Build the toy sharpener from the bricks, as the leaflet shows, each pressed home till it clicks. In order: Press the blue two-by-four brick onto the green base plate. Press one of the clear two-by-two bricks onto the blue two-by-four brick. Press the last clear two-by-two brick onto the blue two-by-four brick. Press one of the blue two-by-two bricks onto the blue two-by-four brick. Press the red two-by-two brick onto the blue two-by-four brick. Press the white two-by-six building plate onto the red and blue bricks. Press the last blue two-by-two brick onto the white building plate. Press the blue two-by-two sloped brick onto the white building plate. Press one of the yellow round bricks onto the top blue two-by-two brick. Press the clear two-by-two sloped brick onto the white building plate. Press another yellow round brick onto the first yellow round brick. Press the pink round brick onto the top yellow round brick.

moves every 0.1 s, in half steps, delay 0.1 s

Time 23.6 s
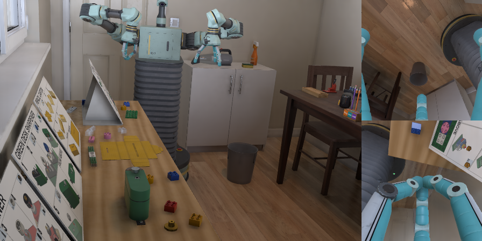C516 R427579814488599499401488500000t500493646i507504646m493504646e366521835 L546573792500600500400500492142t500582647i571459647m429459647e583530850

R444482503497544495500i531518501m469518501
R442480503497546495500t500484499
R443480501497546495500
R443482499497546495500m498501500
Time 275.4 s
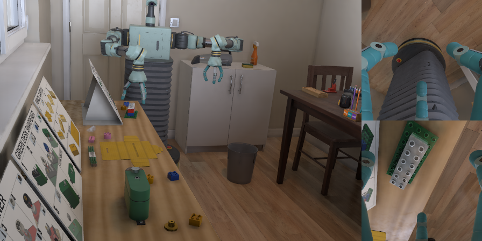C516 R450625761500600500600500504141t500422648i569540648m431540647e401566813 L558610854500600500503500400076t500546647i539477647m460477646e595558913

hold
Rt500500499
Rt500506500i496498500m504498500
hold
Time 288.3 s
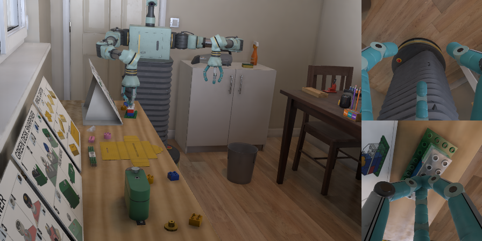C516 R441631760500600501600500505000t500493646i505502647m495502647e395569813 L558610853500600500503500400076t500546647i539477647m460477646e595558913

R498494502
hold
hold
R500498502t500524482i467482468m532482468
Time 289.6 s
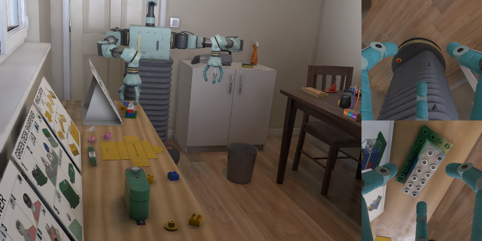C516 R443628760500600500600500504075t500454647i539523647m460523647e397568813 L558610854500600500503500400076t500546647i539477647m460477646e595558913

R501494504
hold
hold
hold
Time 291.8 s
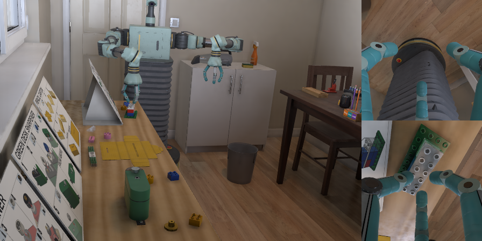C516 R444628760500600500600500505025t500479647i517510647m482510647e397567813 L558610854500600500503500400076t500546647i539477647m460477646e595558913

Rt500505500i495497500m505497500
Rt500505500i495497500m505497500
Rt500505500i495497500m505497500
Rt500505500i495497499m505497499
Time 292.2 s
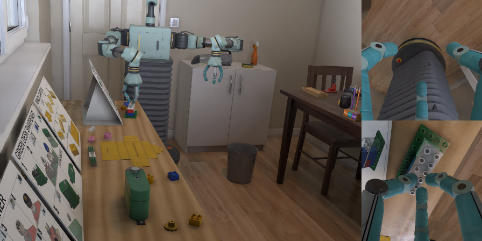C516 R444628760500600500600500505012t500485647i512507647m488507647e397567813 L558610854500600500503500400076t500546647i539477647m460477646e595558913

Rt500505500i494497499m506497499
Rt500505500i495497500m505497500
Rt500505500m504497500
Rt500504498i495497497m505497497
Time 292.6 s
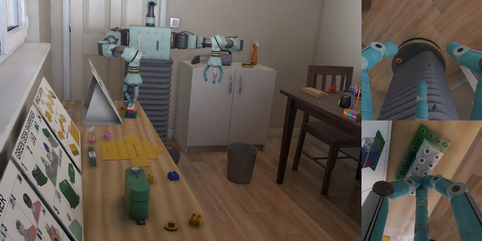C516 R444628760500600500600500505001t500491647i507504647m493504647e397567813 L558610854500600500503500400076t500546647i539477647m460477646e595558913

Rt500515492i481489487m518490488
Rt500525483i469482473m530483474
Rt500532476i462478461m537479462
R494502501m537479462
R492506500t500530477
R492508500
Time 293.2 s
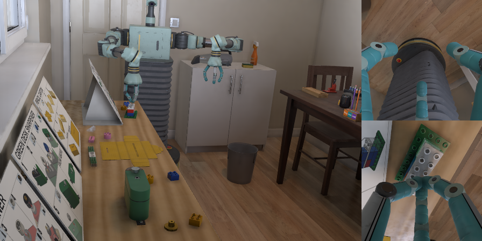C516 R444628760500600500600500505000t500494646i504503647m495503646e397567813 L558610854500600500503500400076t500546647i539477647m460477646e595558913

R494508501
R496508501
R497506504
R497504504
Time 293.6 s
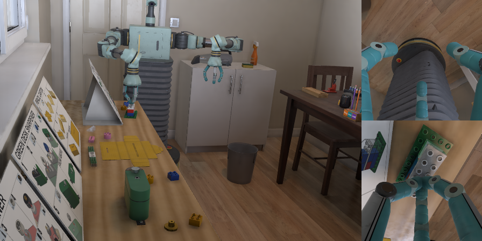C516 R443630759500600500600500505000t500494646i504503647m495503646e397568813 L558610854500600500503500400076t500546647i539477647m460477646e595558913

hold
hold
hold
R498502502
R498506502
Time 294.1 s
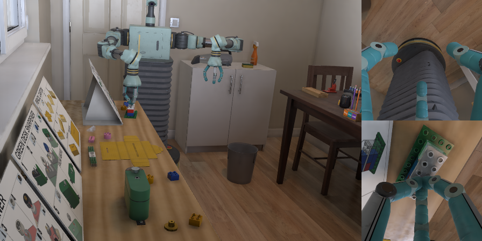C516 R443630760500600500600500505000t500494646i504503647m495503646e397569813 L558610854500600500503500400076t500546647i539477647m460477646e595558913

R498508502
R499510504
R497512504
R498518502
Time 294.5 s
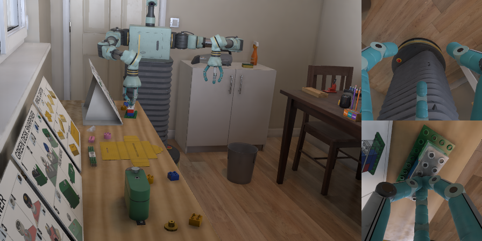C516 R443631759500600500600500504000t500495646i504503647m495503646e397569813 L558610854500600500503500400076t500546647i539477647m460477646e595558913

R498524502
R498530502
R498536502
R500540502
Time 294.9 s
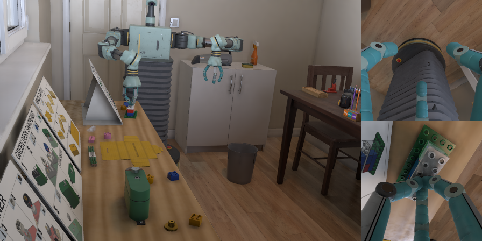C516 R443632759500600500600500504000t500495645i505503647m495503646e397570813 L558610854500600500503500400076t500546647i539477647m460477646e595558913

R500542502
hold
hold
R499532504
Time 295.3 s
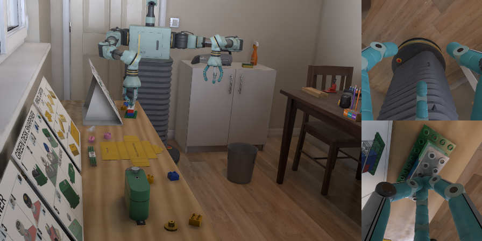C516 R443632759500600499600500504000t500495645i505503647m495503646e398570813 L558610854500600500503500400076t500546647i539477647m460477646e595558912

R499524504e504520503
R497516504
R497506504
R499496504
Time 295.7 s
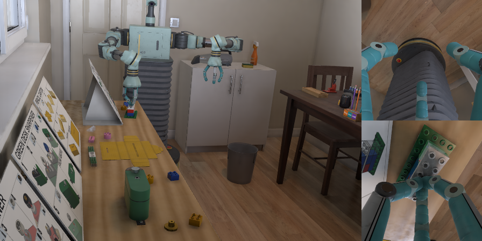C516 R443632759500600500600500504000t500495645i505503647m495503646e398571813 L558610854500600500503500400076t500546647i539477647m460477646e595558912

R499488504
R499486504
hold
R497490506
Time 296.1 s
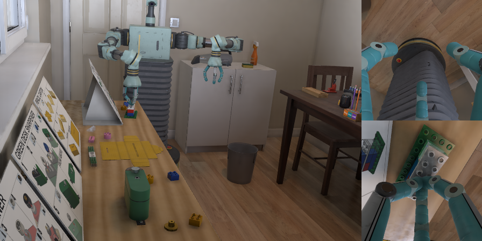C516 R443631759500600500600500505000t500495646i504503647m495503646e397570813 L558610853500600500503500400076t500546647i539477647m460477646e595558913

hold
hold
hold
R498490502t500524482i468481468m532482469
R498484502t500500495i491494489m508495490
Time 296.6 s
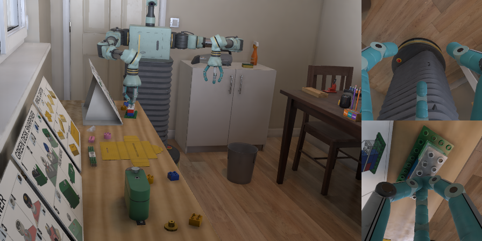C516 R443630760500600500600500505000t500495646i505503647m495503646e396570813 L558610854500600500503500400076t500546647i539477647m460477646e595558913

R500476502t500475501i523513500m477513500
R500472502t500463501i530517501m470518501
R497472504t500467503i533520503m468520503
R497474504t500481501
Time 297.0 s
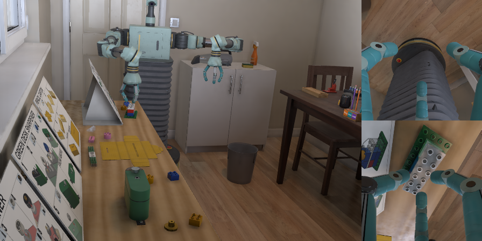C516 R443627759500600500600500505046t500465647i525514647m474515646e396568813 L558610854500600500503500400076t500546647i539477647m460477646e595558913

Rt500493500
hold
hold
hold
R500484502
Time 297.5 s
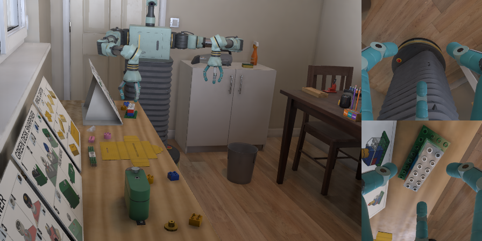C516 R443624760500600500600500505076t500454647i540523647m460523647e396566813 L558610854500600500503500400076t500546647i539477647m460477646e595558913

R502470502
R504448503
R505432507
R503422517500496500500
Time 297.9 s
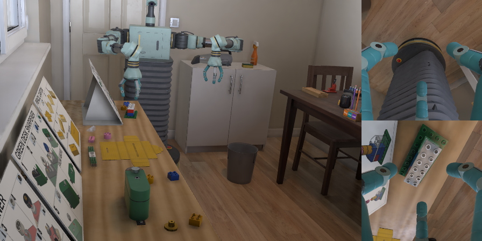C516 R443619760500600500600500504076t500454647i540523647m460523647e396563813 L558610854500600500503500400076t500546647i539477647m460477646e595558913

R500420531500492500500
R490434553500486500500
R479450575500480500500
R469468594500474500500
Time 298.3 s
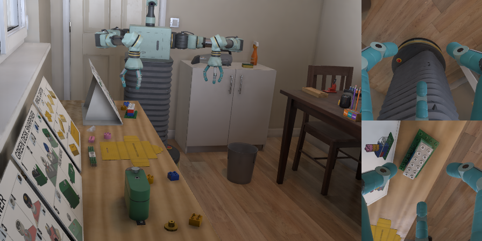C516 R443607765500600500600500510076t500454647i540523647m460523647e393556813 L558610854500600500503500400076t500546647i539477647m460477646e595558913

R463482605500470498500
R460490610502468498500
R460494612502466500500e419514519
R458494610502466500500
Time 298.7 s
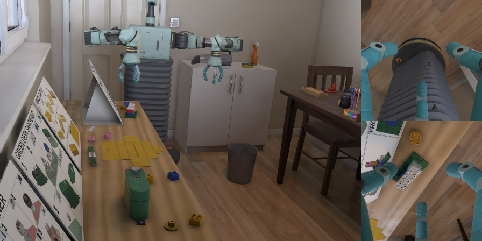C516 R437604782500600499596500527076t500454647i540523647m460523647e377555815 L558610854500600500503500400076t500546647i539477647m460477646e595558913

R458490608502466500500
R456490610502466500500
R454490611502466500500
R455492603502470500500
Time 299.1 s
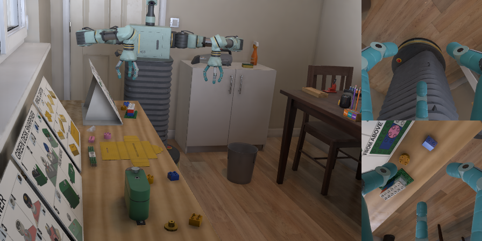C516 R431603800500600499589500545076t500454647i540523647m460523647e365556818 L558610854500600500503500400076t500546647i539477647m460477646e595557913

R458494590502474500500
R470496572502480500500
R479496553502484500500
R488496532
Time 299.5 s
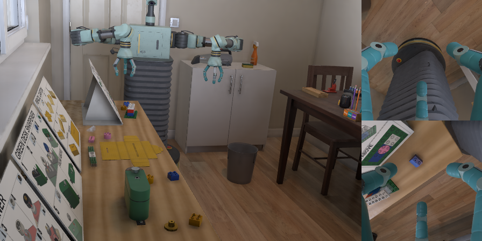C516 R424602814500600500582500558076t500454647i540523647m460523647e356556822 L558610854500600500503500400076t500546647i539477647m460477646e595557913

hold
R497498506
hold
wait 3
R500498500
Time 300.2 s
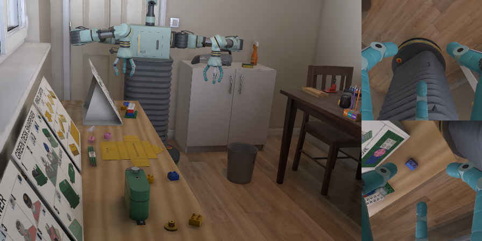C516 R423602817500600501580500560076t500454647i540523647m460523647e355556823 L558610854500600500503500400076t500546647i539477647m460477646e595557913

hold
hold
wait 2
B500501498
B500505491
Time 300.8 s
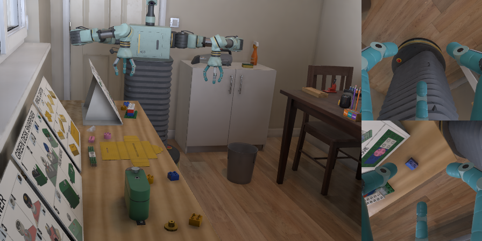C516 R424602817500600501580500560076t500454647i540523647m460523647e355556823 L558610854500600500503500400076t500546647i539477647m460477646e595557913

B500511481
B501517470
B502522460
B502527451
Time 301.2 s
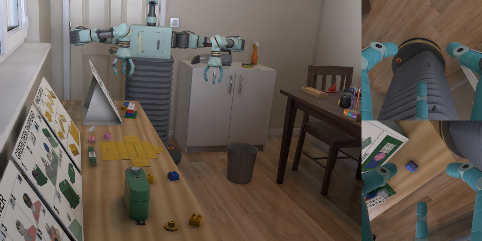C516 R422602819500600500583500556076t500454647i540523647m460523647e354556828 L558610848501600500498500400076t500546647i539477647m460477646e599557906

B502531443
B503535435
B504539429
B504541425
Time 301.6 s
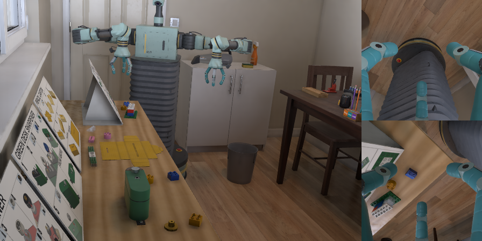C516 R418602825500600500591500541076t500454647i540523647m460523647e353556846 L558610832500600500481500402076t500546647i539477647m460477646e607557881

B504543422
B504544420
B504544419
B504543420
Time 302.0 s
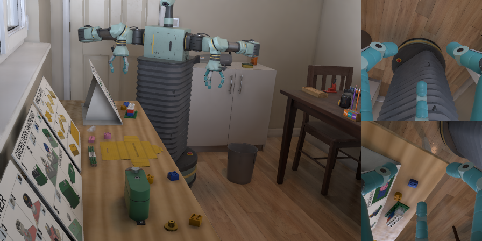C516 R415602834500600501598500519076t500454647i540523647m460523647e356556870 L553610809500600500459500409076t500546647i539477647m460477646e612557846

B504543422
B504541426
B504538431
B503534438
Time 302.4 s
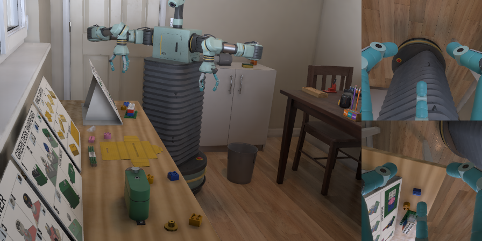C516 R415602845500600500600500496076t500454647i540523647m460523647e365556893 L542610788500600500439500421076t500546647i539477647m460477646e608557810

B502530445
B502525453
B502521462
B501515473
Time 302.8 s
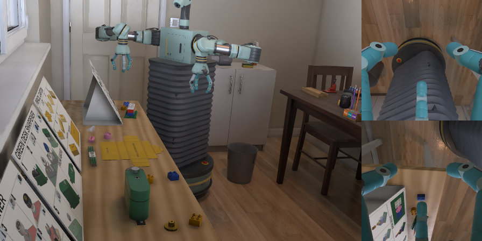C516 R415602852500600500598500479076t500454647i540523647m460523647e375556908 L531610774500600500426500432076t500546647i539477647m460477646e600557785

B500509483
B500505492
R499498506 B501506491
B504513481
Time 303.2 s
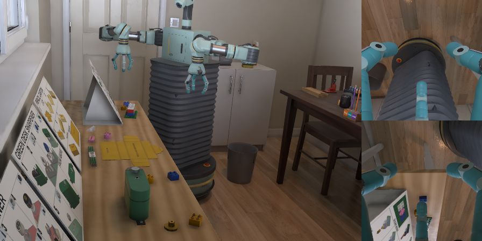C516 R416602854500600500596500473076t500454647i540523647m460523647e379556913 L527610770500600500423500437076t500546647i539477647m460477646e597557777

B507523466
B510533453
B512541442
B514546433
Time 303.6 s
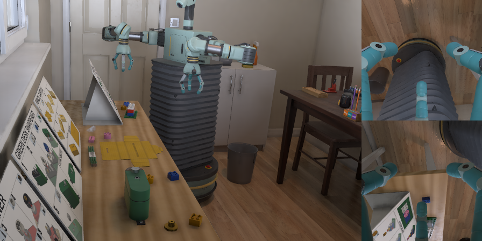C516 R416602856501600500593500464076t500454647i540523647m460523647e385556917 L519609762500600500417500444076t500546647i539477647m460477646e590557762

B515549428
B516550426
B516550427
B515547430
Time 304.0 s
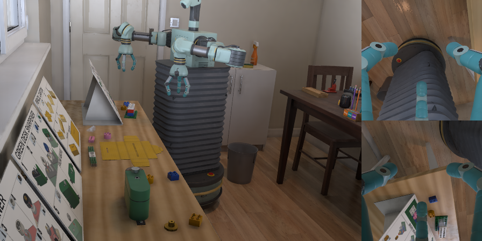C516 R420602857500600500584500446076t500454647i540523647m460523647e401556924 L501610744500600500407500463076t500546647i539477647m460477646e569557729

B513542437
B511536447
B508528459
B505519473
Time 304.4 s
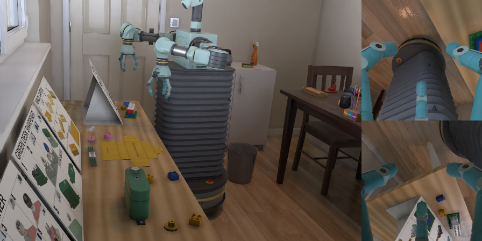C516 R422602858500600500572500431076t500454647i540523647m460523647e417556928 L480610731500600500402500481076t500546647i539477647m460477646e544557705

B502509487
B501505497
B500510501
B500519501
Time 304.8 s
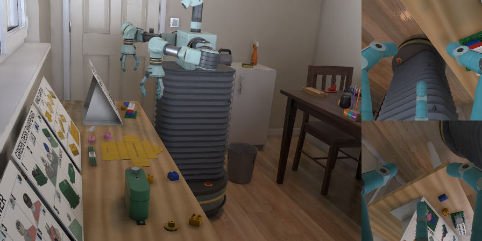C516 R423602859500600500568500427076t500454647i540523647m460523647e421556928 L474610729500600500401500486076t500546647i539477647m460477646e537557699

B500528500
B500537500
B500544500
B500550499
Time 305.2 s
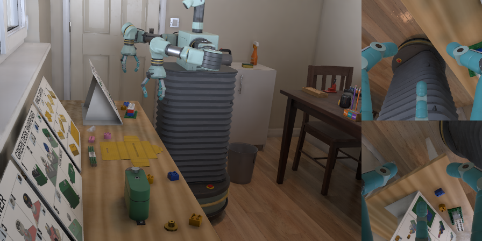C516 R425602848501600500569500427076t500454647i540523647m460523647e424556916 L477610718500600499401500486076t500546647i539477647m460477646e541557688

B499555499
B499560499
B500564500
B500566500
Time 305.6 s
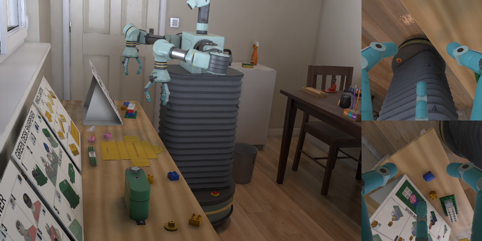C516 R432602826501600500568500427076t500454647i540523647m460523647e430556894 L483610696500600500401500486076t500546647i539477647m460477646e546557665

B500567499
B500567499
B500565499
B499562500
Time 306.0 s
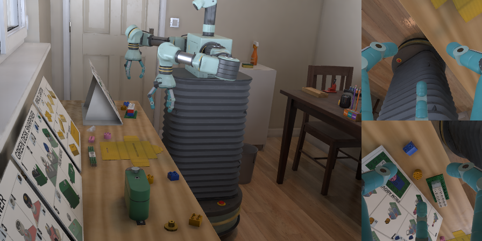C516 R439602798501600500568500427076t500454647i540523647m460523647e437556867 L490610668500600500401500486076t500546647i539477647m460477646e553557637

B499559500
B500555500
B500549499
B500541499
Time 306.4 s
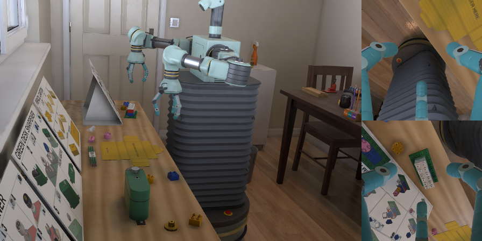C516 R446602773500600500568500427076t500454647i540523647m460523647e444556842 L497610643500600500401500486076t500546647i539477647m460477646e559557613

B500534500
B500526500
B500517500
B500508500
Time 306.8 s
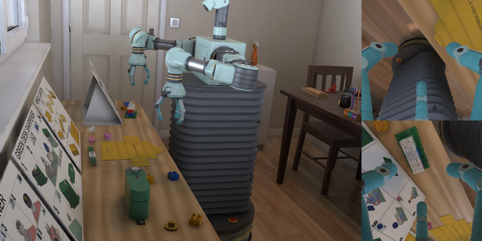C516 R449602758500600500568500427076t500454647i540523647m460523647e448556828 L500610628500600500401500486076t500546647i539477647m460477646e563557598

hold
hold
hold
hold
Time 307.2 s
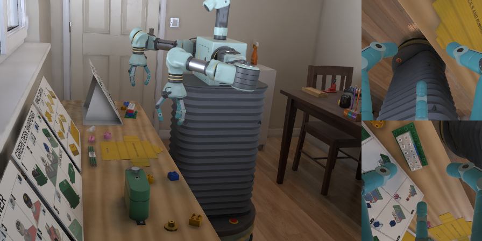C516 R449602757501600500568500427076t500454647i540523647m460523647e448556826 L500610627500600500401500487076t500546647i539477647m460477646e563557596

R501498506500496500500 L502498498
R499502516500490500500
R496504532500482500500
R494508542500476500500
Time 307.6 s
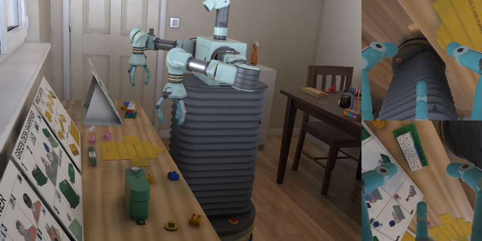C516 R449602757501600500570500428076t500454647i540523647m460523647e449556826 L501610626500600500401500486076t500546647i539477647m460477646e564557596

R492510551500470500500
R491512555500464500500
R488514559500460500500
R488514563500458500500
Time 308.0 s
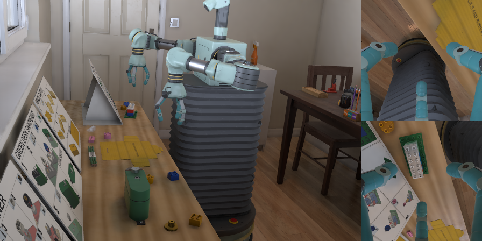C516 R448604765501600500580500440076t500454647i540523647m460523647e452556834 L500610626500600500401500487076t500546647i539477647m460477646e563557596

R487512565500458500500
R489514565500458500500
R490514563498460500500
R490516563500460500500
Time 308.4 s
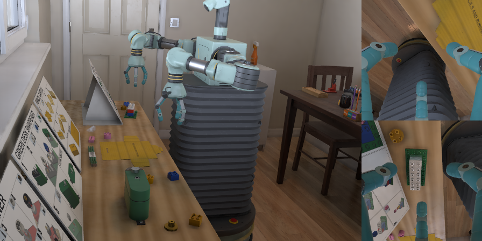C516 R445607775501600500592500462076t500454647i540523647m460523647e458555844 L500610626500600500401500486076t500546647i539477647m460477646e563557596

R487514565500460500500
R487512567500458500500
R487514567500458500500
R489518565500460500500
